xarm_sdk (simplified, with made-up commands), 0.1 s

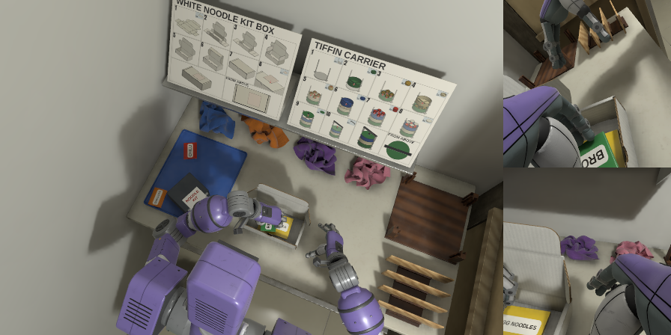R 457 -157 960, 2 50 -87, 100 -3 0, 96, tips 15 -10 124, 21 103 125, 4 104 125, -12 104 122. L 454 12 915, 4 1 -100, -38 93 -1, 38, tips 14 -19 125, 21 -70 125, 4 -74 125, -12 -66 122. Base. Camera 87 -100 2332, 35 17 -92, 43 -90 -1
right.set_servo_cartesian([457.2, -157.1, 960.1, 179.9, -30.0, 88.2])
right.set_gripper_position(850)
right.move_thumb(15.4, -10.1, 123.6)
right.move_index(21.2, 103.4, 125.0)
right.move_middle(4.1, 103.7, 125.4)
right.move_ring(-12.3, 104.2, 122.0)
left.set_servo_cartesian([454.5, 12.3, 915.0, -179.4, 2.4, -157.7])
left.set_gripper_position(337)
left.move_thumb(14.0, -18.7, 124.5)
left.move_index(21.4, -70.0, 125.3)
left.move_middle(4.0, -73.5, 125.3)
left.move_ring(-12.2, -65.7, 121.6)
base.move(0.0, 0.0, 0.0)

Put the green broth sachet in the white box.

right.set_servo_cartesian([457.2, -157.4, 960.2, 179.9, -30.2, 88.2])
right.move_thumb(15.2, -9.3, 123.3)
right.move_index(21.1, 102.9, 125.0)
right.move_middle(3.8, 103.7, 125.4)
right.move_ring(-12.4, 104.1, 122.0)
left.set_servo_cartesian([467.0, -33.7, 896.0, -179.7, 0.3, -166.7])
left.set_gripper_position(209)
left.move_thumb(16.2, -37.4, 120.4)
left.move_index(21.0, -60.1, 122.7)
left.move_middle(4.0, -67.0, 123.4)
left.move_ring(-12.3, -65.6, 121.7)
base.move(0.1, 0.0, 0.0)
